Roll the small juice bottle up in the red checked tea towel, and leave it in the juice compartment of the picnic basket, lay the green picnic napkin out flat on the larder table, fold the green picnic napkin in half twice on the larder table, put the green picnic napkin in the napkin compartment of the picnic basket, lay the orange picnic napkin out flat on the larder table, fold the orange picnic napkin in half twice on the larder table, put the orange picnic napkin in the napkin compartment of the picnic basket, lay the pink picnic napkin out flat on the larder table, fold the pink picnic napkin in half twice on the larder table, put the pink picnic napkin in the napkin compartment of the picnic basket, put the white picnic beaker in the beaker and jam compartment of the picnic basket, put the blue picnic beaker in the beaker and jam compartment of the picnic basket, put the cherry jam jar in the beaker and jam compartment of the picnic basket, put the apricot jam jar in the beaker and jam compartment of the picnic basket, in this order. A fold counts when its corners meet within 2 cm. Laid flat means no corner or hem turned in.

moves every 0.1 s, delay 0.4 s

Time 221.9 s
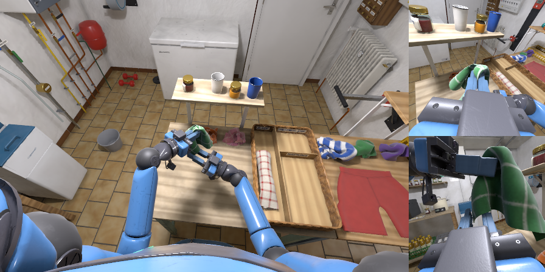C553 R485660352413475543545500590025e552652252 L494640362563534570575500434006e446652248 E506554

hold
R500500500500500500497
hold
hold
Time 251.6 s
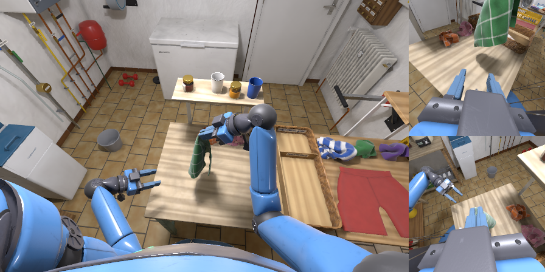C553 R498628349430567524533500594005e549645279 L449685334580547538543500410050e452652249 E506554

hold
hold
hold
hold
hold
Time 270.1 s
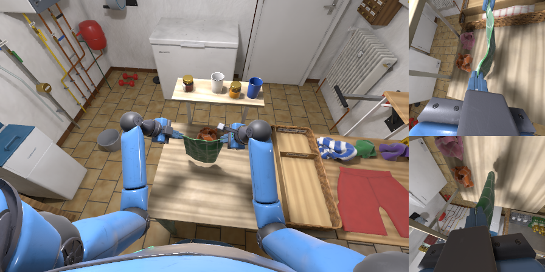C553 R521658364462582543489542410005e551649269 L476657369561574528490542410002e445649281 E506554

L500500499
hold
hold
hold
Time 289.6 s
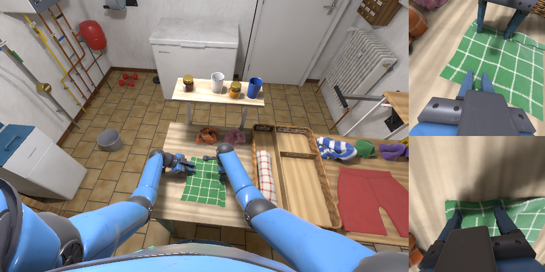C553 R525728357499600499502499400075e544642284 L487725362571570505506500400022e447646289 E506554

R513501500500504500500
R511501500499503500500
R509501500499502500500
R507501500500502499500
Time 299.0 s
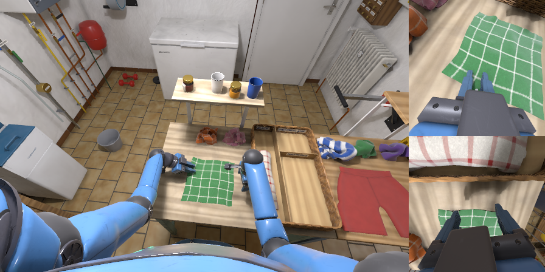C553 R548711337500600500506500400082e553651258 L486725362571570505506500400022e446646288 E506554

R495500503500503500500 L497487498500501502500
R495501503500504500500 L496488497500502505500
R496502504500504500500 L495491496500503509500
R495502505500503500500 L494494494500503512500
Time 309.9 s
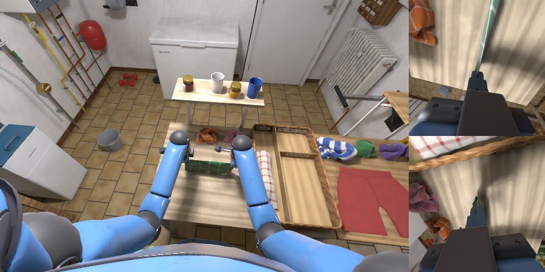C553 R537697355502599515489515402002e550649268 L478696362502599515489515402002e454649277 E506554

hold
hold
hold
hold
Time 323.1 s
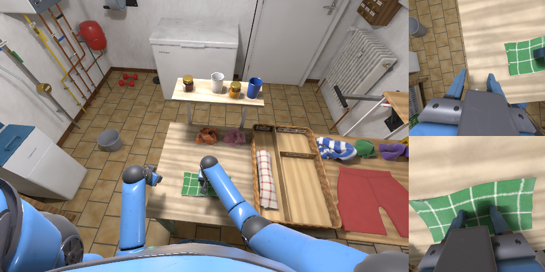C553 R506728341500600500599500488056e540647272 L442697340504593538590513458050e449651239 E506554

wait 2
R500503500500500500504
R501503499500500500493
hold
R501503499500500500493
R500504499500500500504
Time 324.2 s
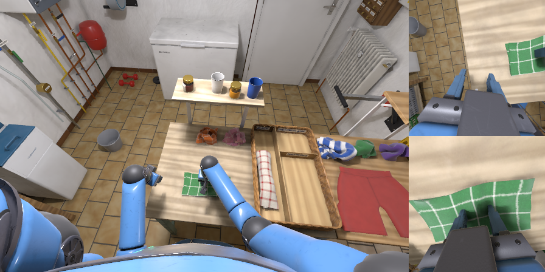C553 R506728341500600500599500488043e540647272 L442697340504593538590513458050e449651239 E506554

hold
R500503499500500500493
hold
R501504499
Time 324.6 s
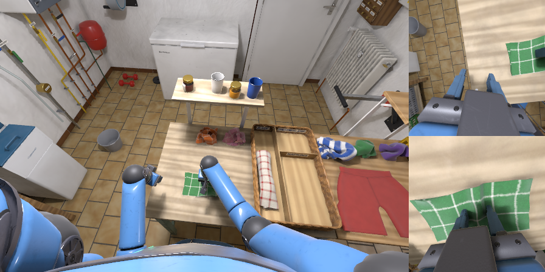C553 R506728341500600500599500488038e540647272 L442697340504593538590513458050e449651239 E506554

hold
R501503499500500500493
hold
R500503499500500500493
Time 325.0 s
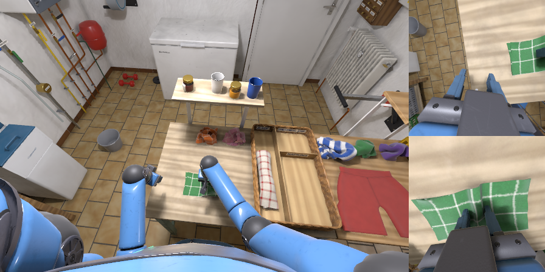C553 R506728341500600500599500488030e540647272 L442697340504593538590513458050e449651239 E506554

hold
R501504499500500500494
hold
R500503499500500500495
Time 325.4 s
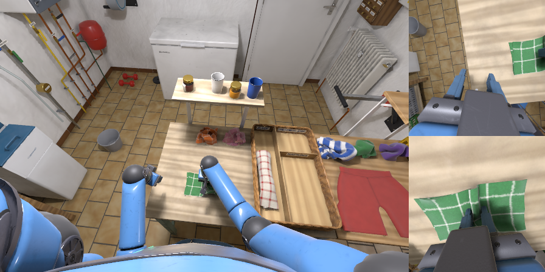C553 R506728341500600500599500488017e540647272 L442697340504593538590513458050e449651239 E506554

hold
hold
R500504499
R500504499500500500496
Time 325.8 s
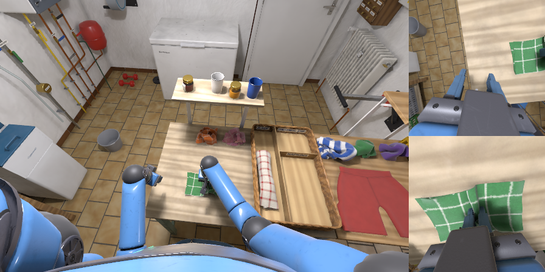C553 R506728341500600500599500488011e540647272 L442697340504593538590513458050e449651239 E506554

R500503499500500500504
hold
hold
hold
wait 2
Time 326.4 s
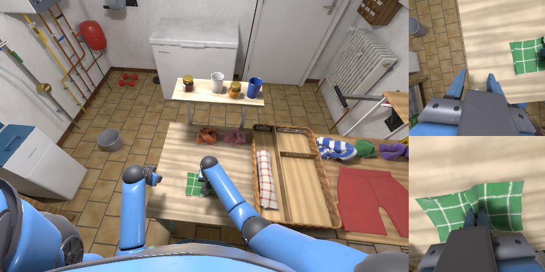C553 R506728341500600500599500488010e540647272 L442697340504593538590513458050e449651239 E506554

hold
R500502499
R500500499
R500496499
R500491499
R500488500
R500486500
R499485501
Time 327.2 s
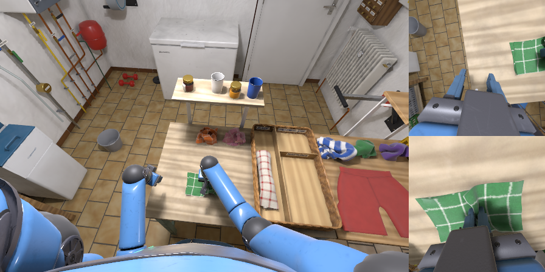C553 R506727340500600500599500488010e540647271 L442697340504593537590513458050e449651238 E506554

R499486501
R499486500
R498484500500500501500
R497483500500500502500
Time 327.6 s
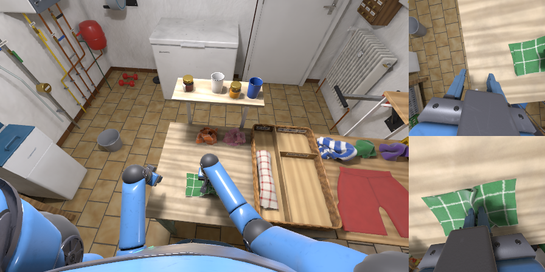C553 R506722340500600500599500488010e541647270 L442697340504593538590513458050e449651239 E506554

R496481501500499502500
R495479502500499503500
R494479502500500504500
R493481502500500504500
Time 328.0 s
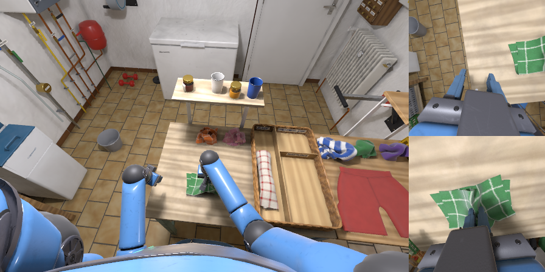C553 R505714341499600500599502488010e541648269 L442697340504593537590513458050e449651238 E506554

R493481503500500503500
R494480503500500503500
R494481502500500504500
R494482501500500504500
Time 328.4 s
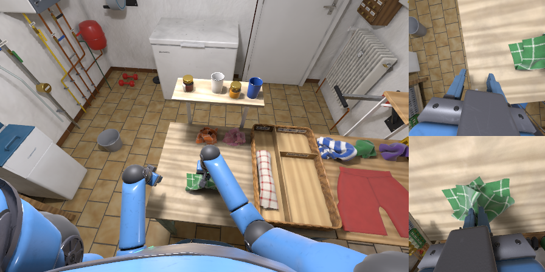C553 R503706341494600501599506489010e541648269 L442697340504593538590513458050e449651239 E506554

R495486501500500503500
R496490501
R498494501
hold
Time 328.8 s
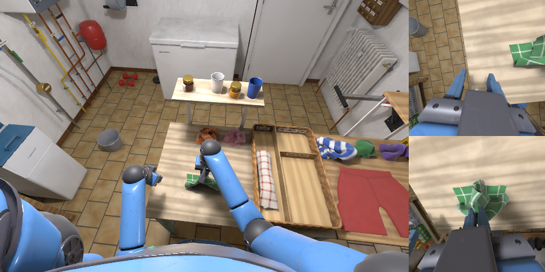C553 R500697342488599501599512489010e541647270 L442697340504593538590513458050e449651238 E506554

R500500500500500501500
hold
hold
hold
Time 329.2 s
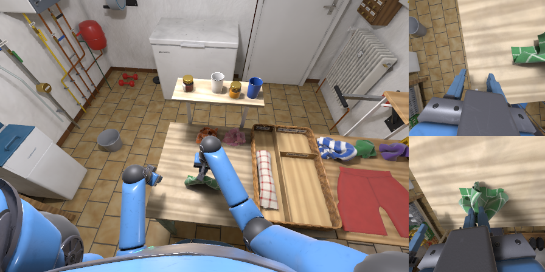C553 R498694343487599501598513489010e541647271 L442697340504593538590513458050e449651239 E506554

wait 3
R500501500500500499500
R500504500
R501508501500500498500
R502512501500500497500
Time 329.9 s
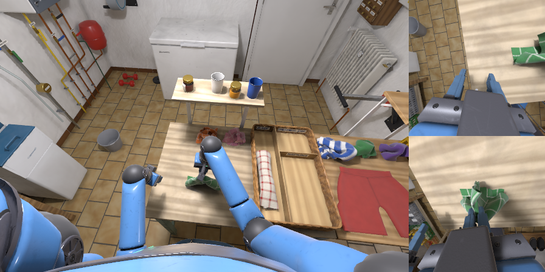C553 R498694343486599501598514489010e541647271 L442697340504593538590513458050e449651238 E506554

R502515502500500496500
R502517502500500496500
R502518501500500496500
R503519501500500496500
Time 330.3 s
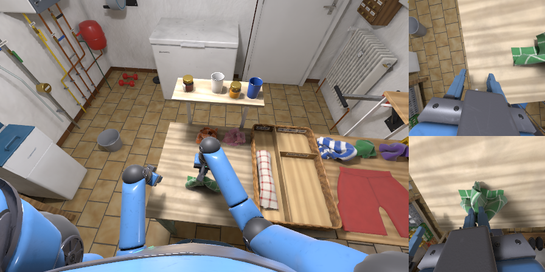C553 R499697343489599501599511489010e541647271 L442697340504593538590513458050e449651239 E506554

R504520501500500496500
R503519501500500496500
R502517501500500497500
R502514501
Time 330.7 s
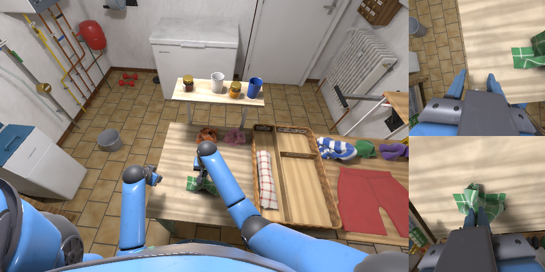C553 R500705344495600500599505489010e539646272 L442697340504593538590513458050e449651238 E506554

R501513502
R501514503
R502514502
R502514502
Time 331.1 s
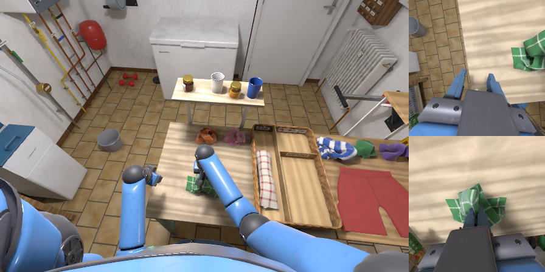C553 R501713344500600500599500489010e538646274 L442697340504593538590513458050e449651238 E506554

R502514503
R501513503
R500512502
R500510501
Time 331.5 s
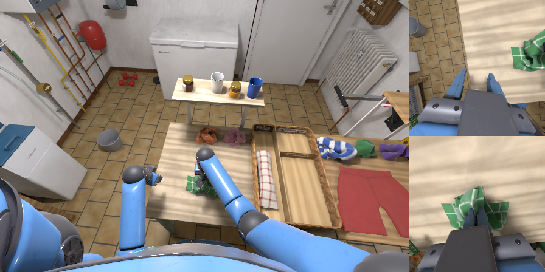C553 R502720346500600500599500489010e537645276 L442697340504593538590513458050e449651238 E506554

R501507501
R501504500
hold
hold
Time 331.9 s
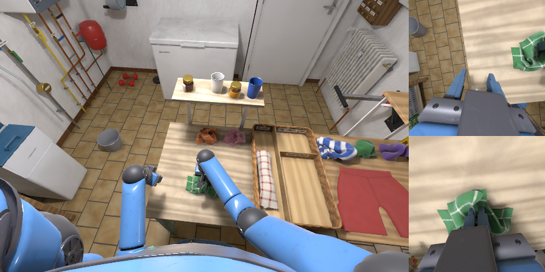C553 R502725346500600500599500489010e537644278 L442697340504593538590513458050e449651238 E506554

hold
R500499499 L500500500500500500493
R500497499 L500499500501500499500
R500493500501499500500 L501497500502502498500
R500486501503498500500 L503496499504503496504
R501477501504497500500 L504493499506505494504
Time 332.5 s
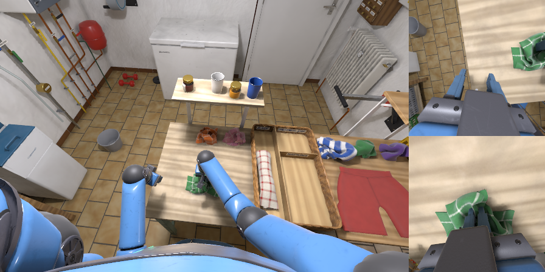C553 R502727347500600500599500489010e537643278 L442697340504593538590513458050e449651239 E506554

R501470502505497500500 L504491499507507492493
R501466501506496499500 L505490499508507491500
R500464502506496499500 L506490499509507491500
R499464502506496500500 L505490500509507491500
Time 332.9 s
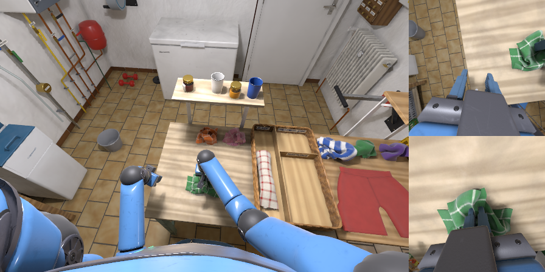C553 R502723346500600502600500490010e538645276 L443696339508591540589511456043e450651237 E506554

R499468502506496500500 L503493500506505494500
R499480501504497500504
R500493500501499500504
hold
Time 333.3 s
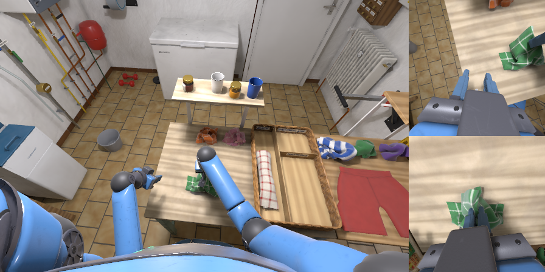C553 R503706348500599512600500497010e540648269 L445692339527582550584505447036e454650234 E506554

hold
R500500501500500500504
R500500500
R500500500500500500504
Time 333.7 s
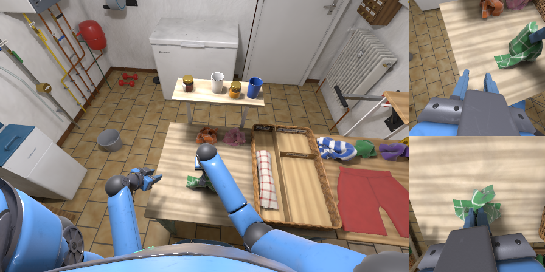C553 R502699348499599517600501500009e541648268 L446690339531579552583504444036e455650234 E506554

hold
hold
hold
hold
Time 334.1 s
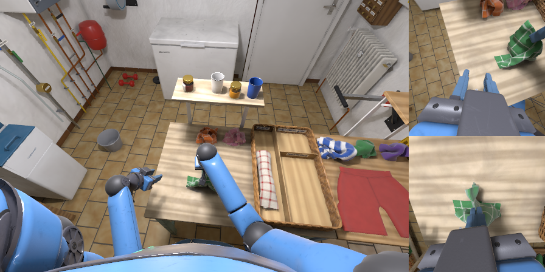C553 R502699348499599517600501500002e541648268 L446690339531579552583504444036e455650234 E506554

hold
hold
hold
hold
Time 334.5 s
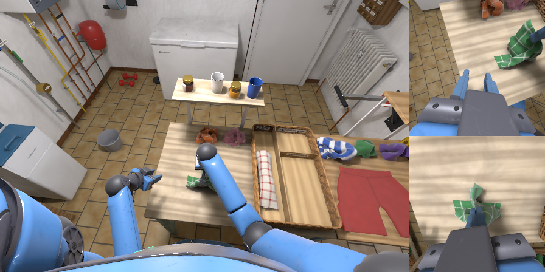C553 R502700348499599517600501500002e541648268 L446690339531579552583504444036e455650234 E506554

hold
hold
hold
hold
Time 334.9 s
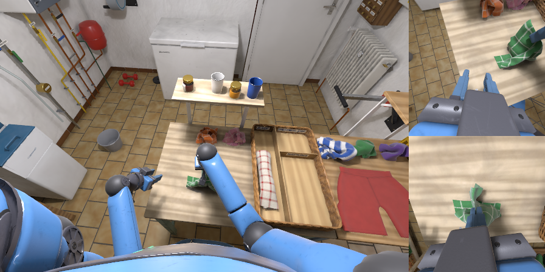C553 R502700348499599517600501500002e541648268 L446690339531579552583504444036e455650234 E506554

R500499500
R500498501501500500500 L501499501501500499500
R500492502502498500500 L502497503502502498500
R500486504504497500500 L503495505502503497500
R501479506506495500500 L506494508503504496500
R500473507507494501500 L509493510505505495500
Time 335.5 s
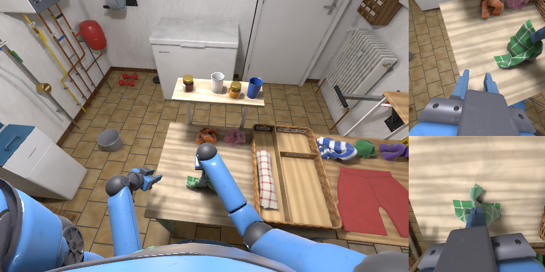C553 R502699348499599517600501500002e541648268 L446690339531579552583504444036e455650234 E506554

R499469508508493501500 L510491511506505494500
R499466508508492501500 L509490512506506494500
R499466508508492501500 L509490511506506494500
R500467509509493501500 L509490510506506493500
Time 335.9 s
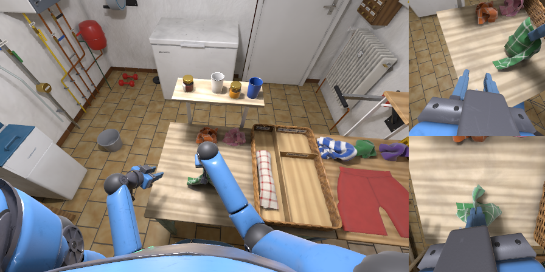C553 R503692350498597524600501506002e541648267 L448688342538575554580502440036e455650236 E506554

R500466509510492502500 L508491509507506492500
R499465508510491503500 L508492507507506491500
R499465508509491504500 L507492503507506490500
R499466508509491505500 L506493500508505490500
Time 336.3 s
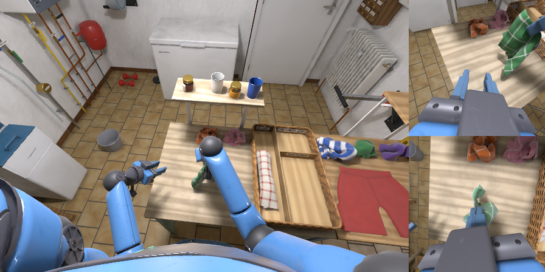C553 R502677354493593535598501518002e542649266 L452684347550566556575500433036e453651239 E506554

R499466507510491505500 L505494500509505490500
R499466506510491505500 L505494499508505489500
R499465506510491506500 L505493498508506489500
R499464506510491506500 L505492498509506489500
